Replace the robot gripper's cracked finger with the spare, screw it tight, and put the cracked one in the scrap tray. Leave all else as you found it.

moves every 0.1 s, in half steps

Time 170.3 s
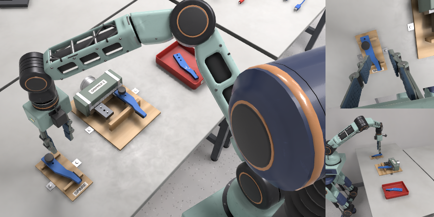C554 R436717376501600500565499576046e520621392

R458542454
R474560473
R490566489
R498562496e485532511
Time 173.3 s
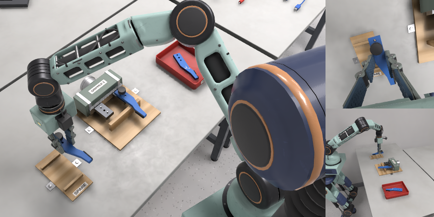C554 R440723381500600500565500576027e522623395

R544496550e543492520
R542496551e544492517
R542494551e544492517
R541494549
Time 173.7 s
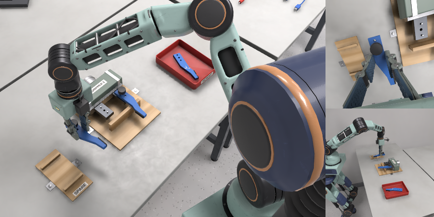C554 R450722392500600500565500576027e532622399

R541494549
R539494550
R538494548
R540496547
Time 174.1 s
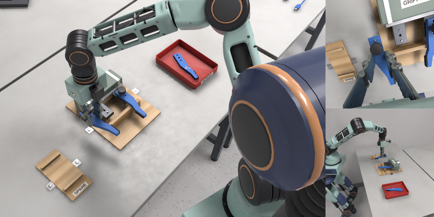C554 R459721403500600500565500576027e541620402

R539498545502498499500
R536500543
R531502538
R523514529
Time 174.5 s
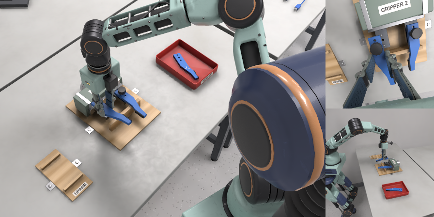C554 R467721413500600500564499577027e548619403

R513526518
R505530506e502518513
R503526501
R500516500
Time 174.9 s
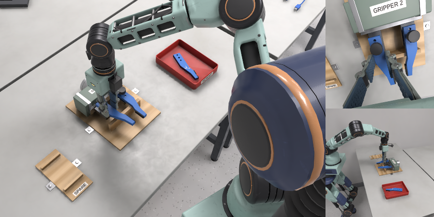C554 R468727415501600501564499577027e549623405

R498510501
hold
hold
hold
hold
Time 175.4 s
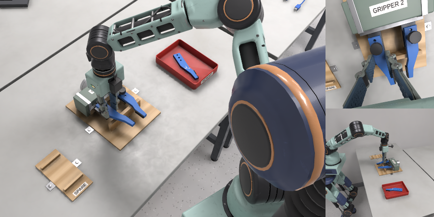C554 R468728415501600501564499577027e548623406

R500500500
hold
R503502501
R503504501500502500500
R500506500
R500506500
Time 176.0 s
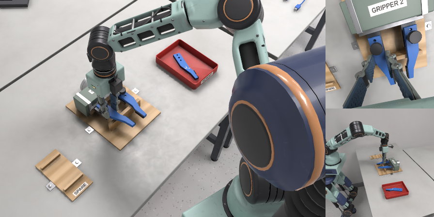C554 R468729415500600501565499576027e548623406

hold
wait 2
R500500500
R500502500
R500504500
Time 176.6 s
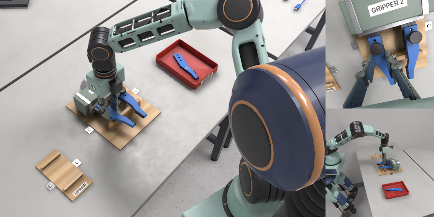C554 R468730415500600501565499576027e548624406

R500506500
R500508500
R501508502
R501506502
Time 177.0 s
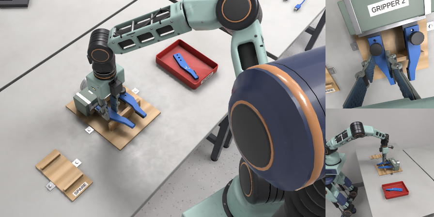C554 R468731415500600501565499576027e548624407

hold
R500504500
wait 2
R500502500500500500515
R503500501500500500512
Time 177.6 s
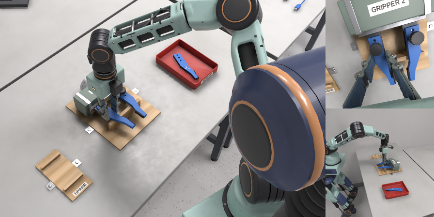C554 R468731415500600501565499576033e548625407

hold
R500498500
hold
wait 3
R498494501
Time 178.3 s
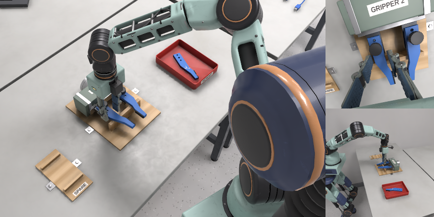C554 R469731415500600501565499576039e548624406

R496488502500498500500
R492484506500490500500
R487482510500484500500
R481486516500480500500
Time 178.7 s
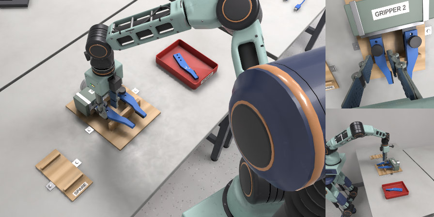C554 R467728417500600501559499580039e547624406

R479492517500478500500
R483498515500480500500
R489498510500486500500
R494498505
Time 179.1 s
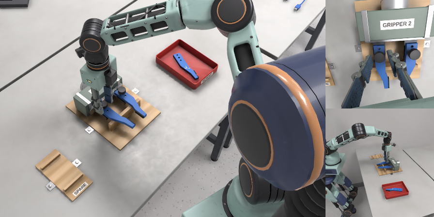C554 R463727420500600500548499588039e545627408

hold
hold
hold
R500500500500500500476
hold
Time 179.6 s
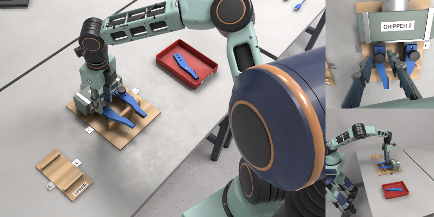C554 R463726420500600501547499588038e545627408

hold
hold
hold
hold
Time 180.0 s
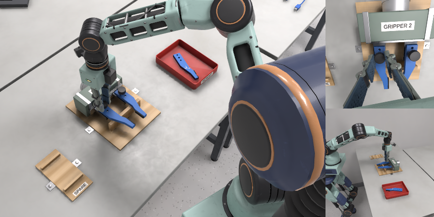C554 R463726420500600501547499588025e545627408

hold
hold
R500502500500508500500
R500504500500520500500
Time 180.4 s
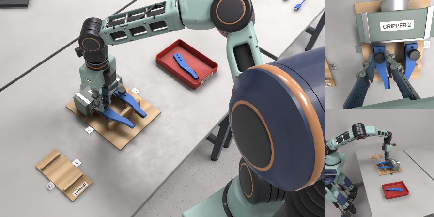C554 R463726420500600501551499586024e545627407

R500506500500538500500
R500506500500558500500
R500506500500576500500e492486488
R500506500500594500500
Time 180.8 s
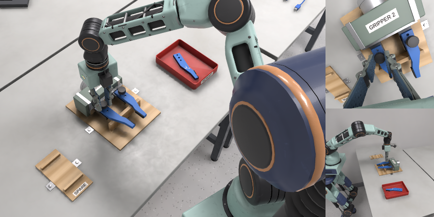C554 R463726420500600500585499553024e543624405

R500506500500602500500
R501506502500602500500
R500506500500604500500
R500506500500606500500e484480481
